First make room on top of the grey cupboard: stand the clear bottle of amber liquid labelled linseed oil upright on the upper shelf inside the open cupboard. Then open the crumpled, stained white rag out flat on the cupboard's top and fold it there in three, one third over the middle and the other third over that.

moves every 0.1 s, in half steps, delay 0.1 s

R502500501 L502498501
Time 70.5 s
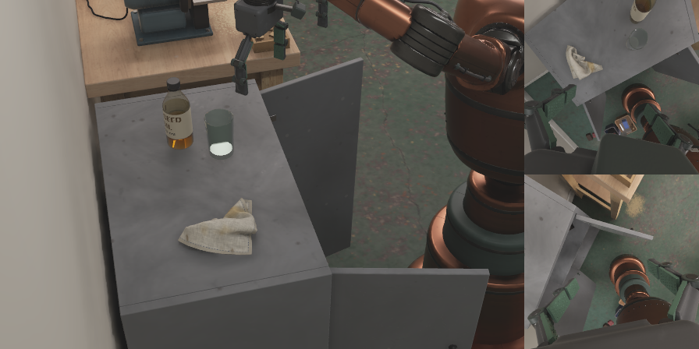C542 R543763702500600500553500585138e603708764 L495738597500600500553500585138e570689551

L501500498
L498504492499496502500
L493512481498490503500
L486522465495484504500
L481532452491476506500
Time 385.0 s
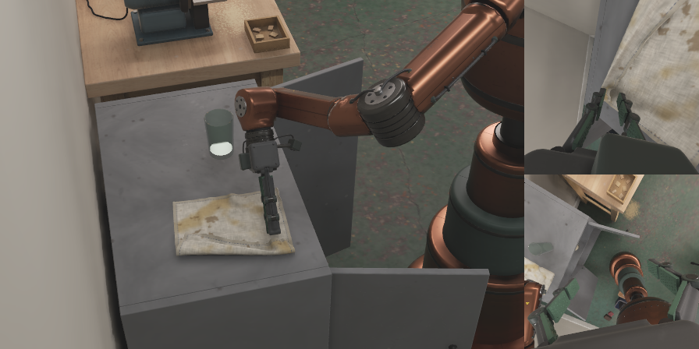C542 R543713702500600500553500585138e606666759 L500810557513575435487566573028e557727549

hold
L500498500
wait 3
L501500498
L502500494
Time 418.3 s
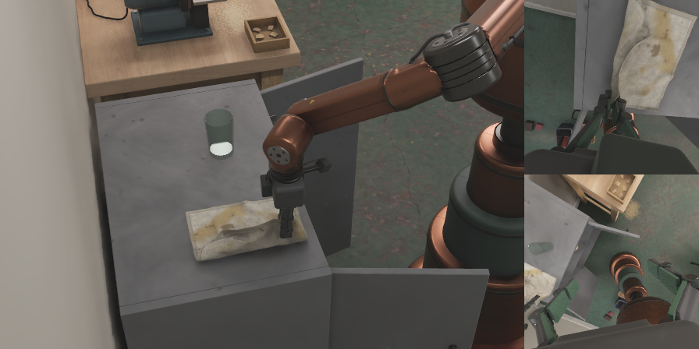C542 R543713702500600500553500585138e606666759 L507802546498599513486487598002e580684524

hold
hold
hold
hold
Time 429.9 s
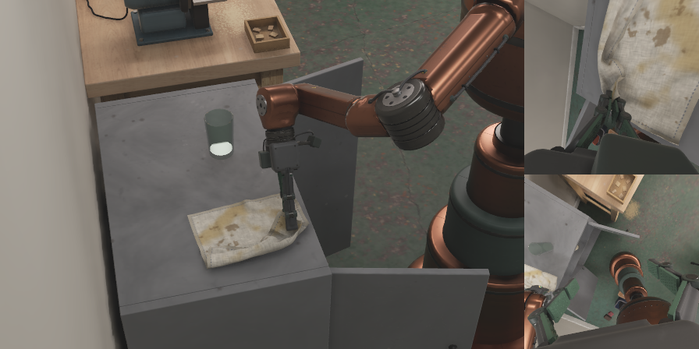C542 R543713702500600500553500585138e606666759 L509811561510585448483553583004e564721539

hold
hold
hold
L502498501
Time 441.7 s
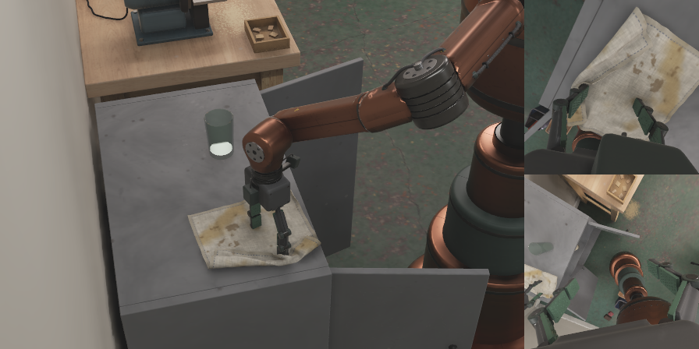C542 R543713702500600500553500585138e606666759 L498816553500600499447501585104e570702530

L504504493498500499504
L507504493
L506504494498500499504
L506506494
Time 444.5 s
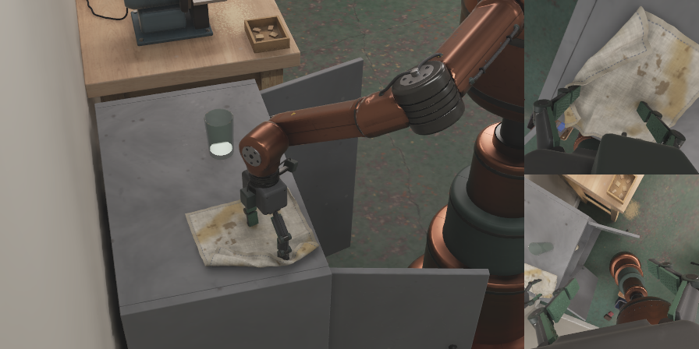C542 R543713702500600500553500585138e606666759 L496818554501600498450502586126e569706531

L482504522
L484504521500504500500
L485504519500504500500
L488504516
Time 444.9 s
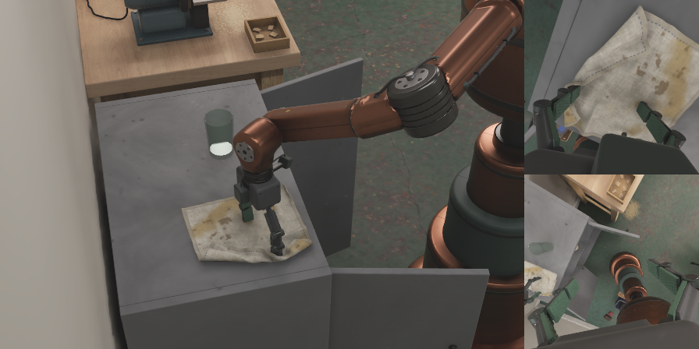C542 R543713702500600500553500585138e606666759 L492818558501600498452502588126e567709533

L491504511
L495504508
hold
hold
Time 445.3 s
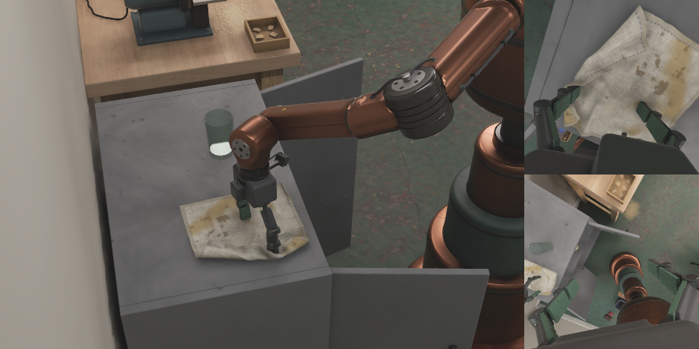C542 R543713702500600500553500585138e606666759 L491818559501600498453502588126e566711534

L501496503502502501503
L501490503502502501497
L499478502
L500466500500500500480
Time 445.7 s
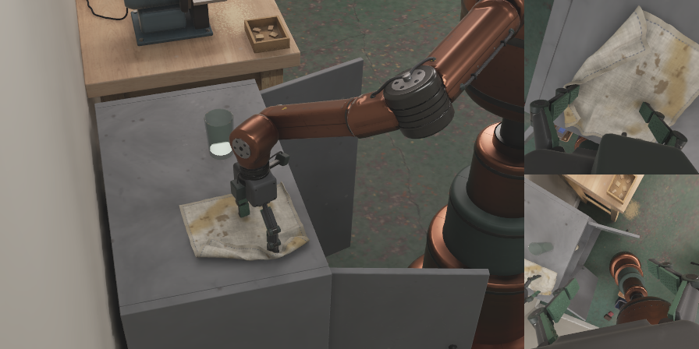C542 R543713702500600500553500585138e606666759 L491817559501600498453502588124e566709534

L500458500500504500500
L499458502500508500478
L492462502500512500500
L485466502500516500478
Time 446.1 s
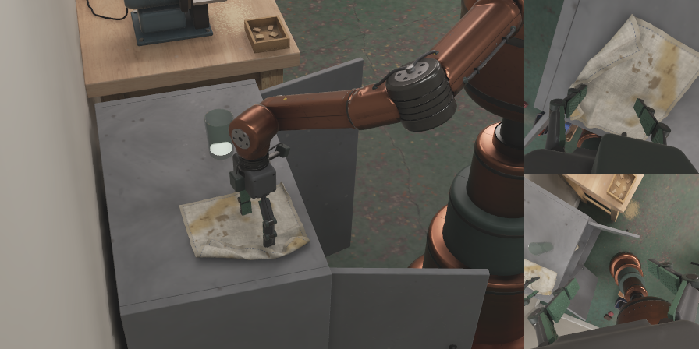C542 R543713702500600500553500585138e606666759 L490809559500600498458502591094e566704533

L476472504500518500500
L472476503500520500478
L469480504500520500500
L469484504500520500478
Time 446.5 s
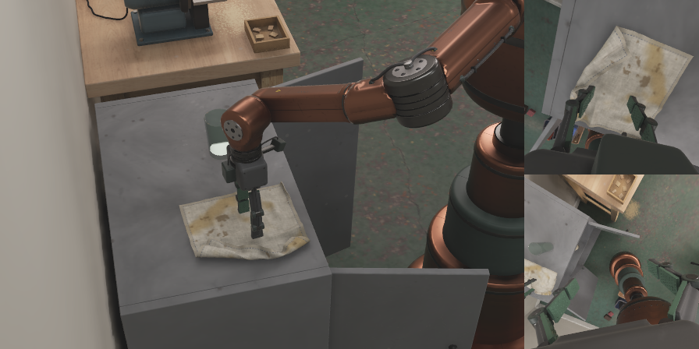C542 R543713702500600500553500585138e606666759 L485805560500600498469502595065e564704534

L469488504500518500500
L470492502500518500477
L470496502500518500500
L468500501499520502478
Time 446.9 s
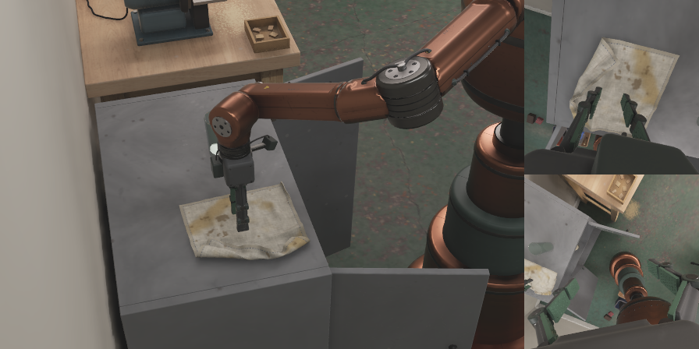C542 R543713702500600500553500585138e606666759 L480804560501600499479501598037e561708537

L467502503499520502500
L467502503499520502481
L467504503500518500500
L468504501500518500500
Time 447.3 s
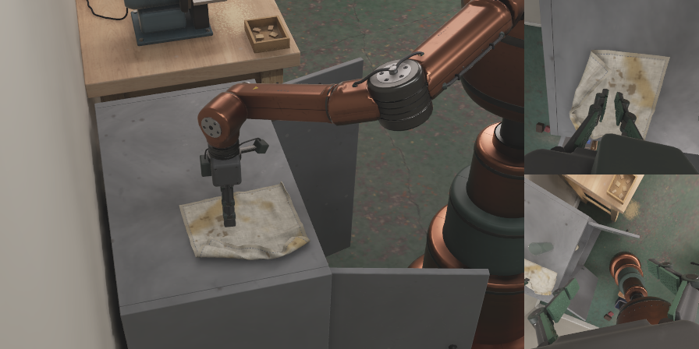C542 R543713702500600500553500585138e606666759 L474805560500600499491501600012e558712541

L470506502499518502500
L473508502499520502500
L479514499499518502500
L484520499500514500500
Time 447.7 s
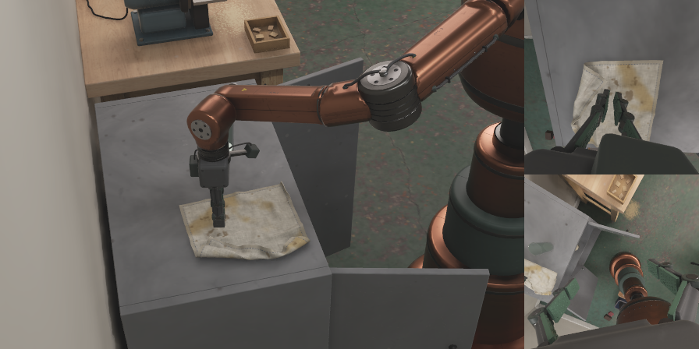C542 R543713702500600500553500585138e606666759 L469807560500600499504501600012e554715546

L488528500499508502500
L492532502499504502500
L497530501
L500524500
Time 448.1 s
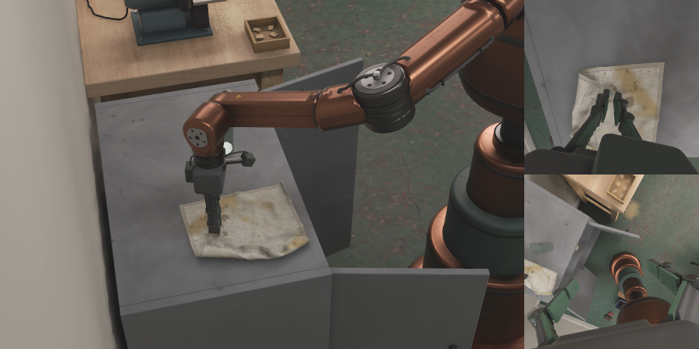C542 R543713702500600500553500585138e606666759 L467812560500600498506502600012e553719549

hold
hold
hold
hold
L502502501
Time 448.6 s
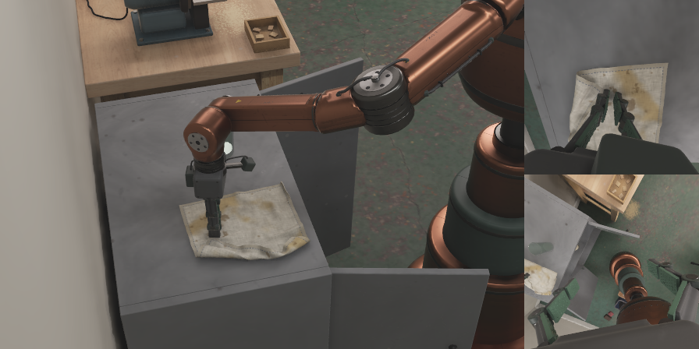C542 R543713702500600500553500585138e606666759 L467813560499600498506502600012e553720550

L502504501
L502506501
L502506501
L502506501
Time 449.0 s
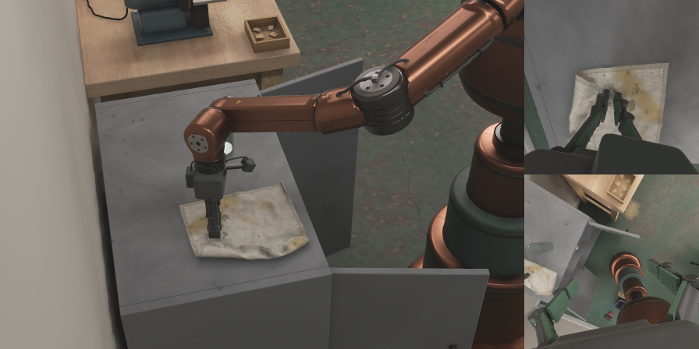C542 R543713702500600500553500585138e606666759 L467814560499600498506502600012e553721550

hold
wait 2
L502506497
L501506491500500500508
L500506488
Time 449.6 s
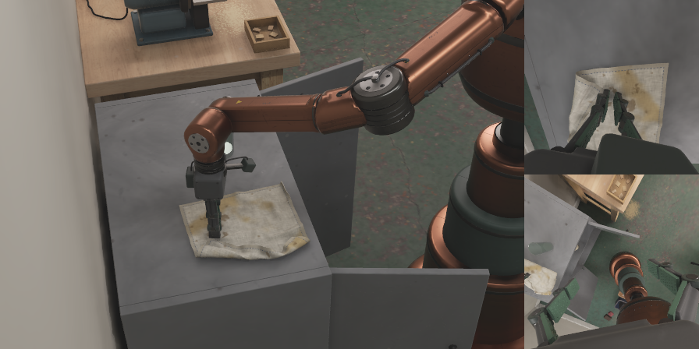C542 R543713702500600500553500585138e606666759 L467814560499600498506502600012e553721550

L501506487500500500516
L502506489
L502508489498500499507
L500508488
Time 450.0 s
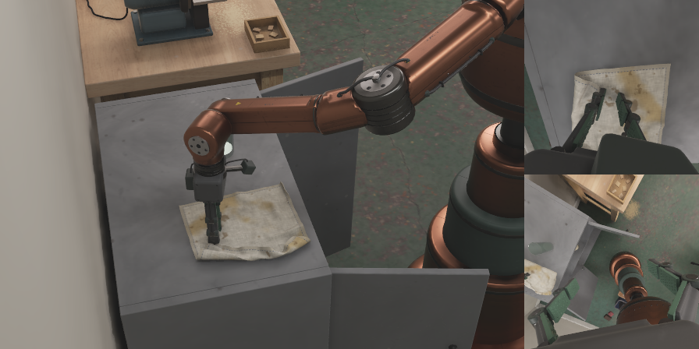C542 R543713702500600500553500585138e606666759 L467814558499600499506501600030e553720550

L502508489498500499510
L502508489
L501508491500500500508
L500508488
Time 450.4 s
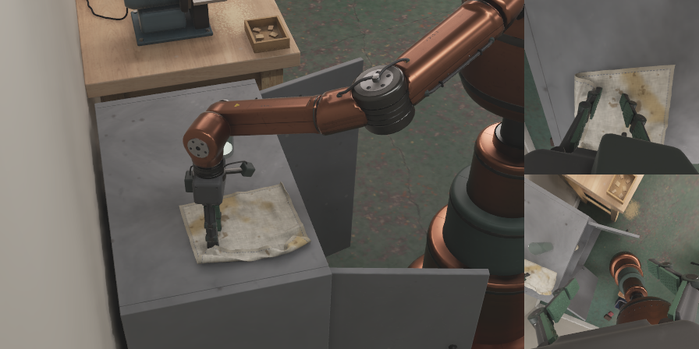C542 R543713702500600500553500585138e606666759 L467814556499600498506502600047e553721550

L502506489500500500507
L502508489
L501506491498500499508
L502508489
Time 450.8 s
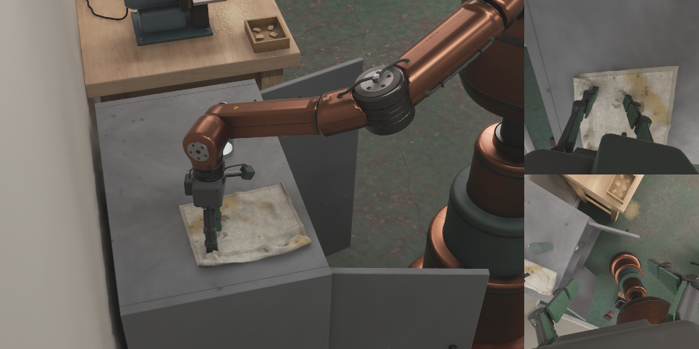C542 R543713702500600500553500585138e606666759 L467814554499600499506501600065e553721550

L501506491498500499508
L502508489
L501506491500500500508
L501508491
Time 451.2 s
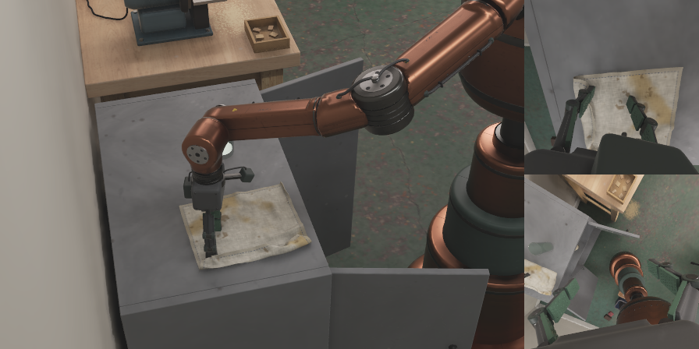C542 R543713702500600500553500585138e606666759 L467814552500600499506501600076e553721550

L502506494499500502507
L501506491497500501500
L500506493497500501506
L501508491
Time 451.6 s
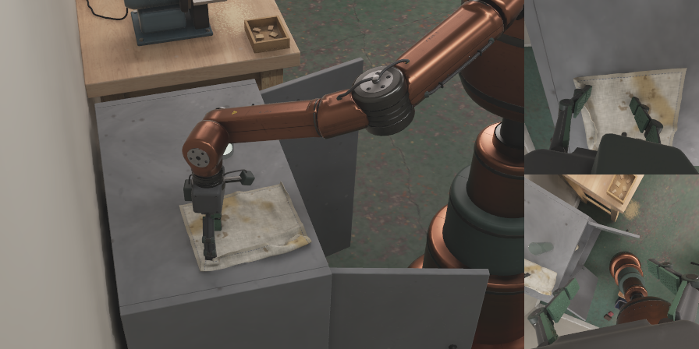C542 R543713702500600500553500585138e606666759 L467815550499600499506501600093e553721550

L500506493498500499505
L501506491
L500506493500500500505
L501506491
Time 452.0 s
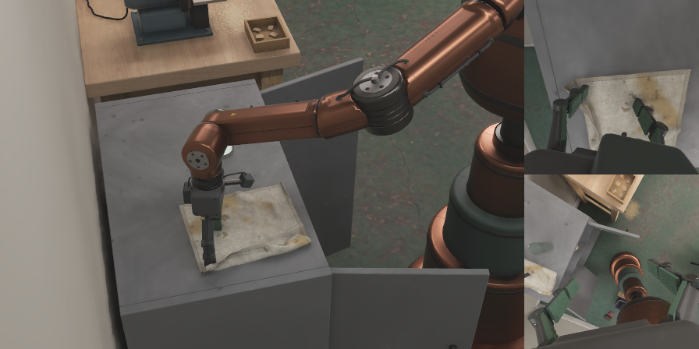C542 R543713702500600500553500585138e606666759 L467815549500600499506501600101e552722551

L500504493499500502504
L502506494
L500504496497500501504
L500506493
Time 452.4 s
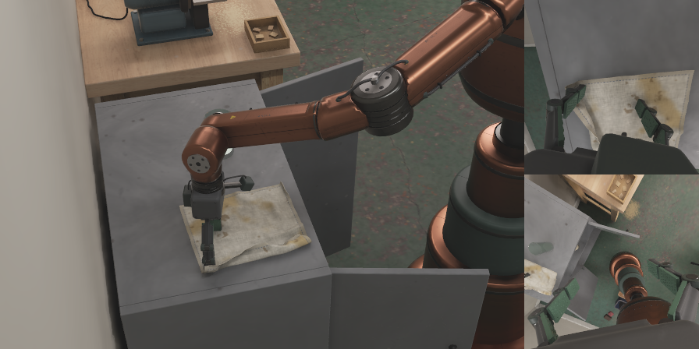C542 R543713702500600500553500585138e606666759 L467816548499600499506501600111e553722551

L500504493498500499504
L500506493
L499504494500500500504
L502504494
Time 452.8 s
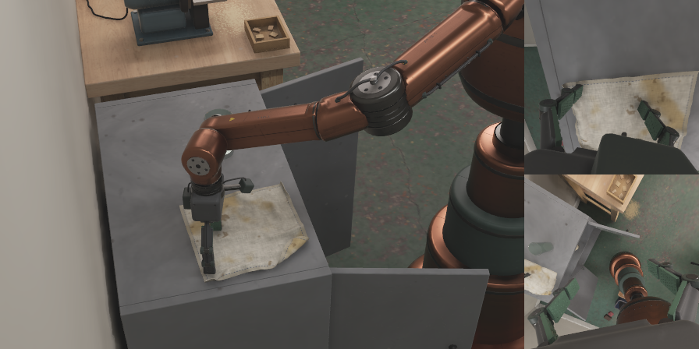C542 R543713702500600500553500585138e606666759 L467817546500600499506501600124e552723552

L500502496499500502503
L502504494
L500504496499500502503
L500504496
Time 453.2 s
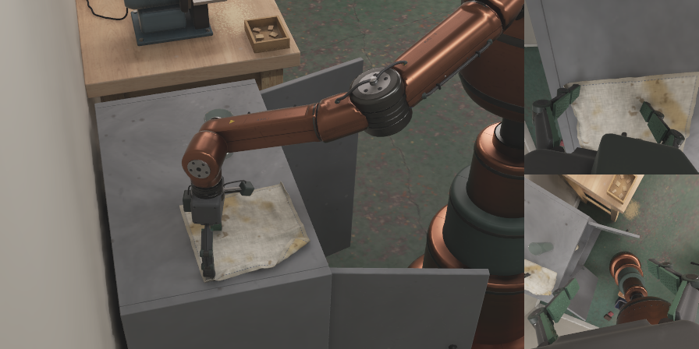C542 R543713702500600500553500585138e606666759 L467818545499600499506501600131e552723552

hold
L501502498498500499500
hold
hold
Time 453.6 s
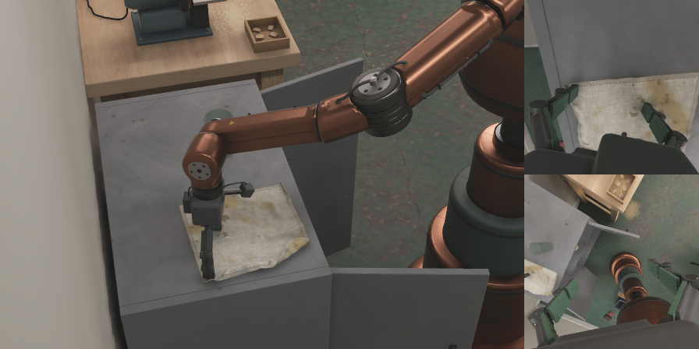C542 R543713702500600500553500585138e606666759 L467818545499600499506501600131e552723552

hold
L500496500
L500486500500500500497
L500470500
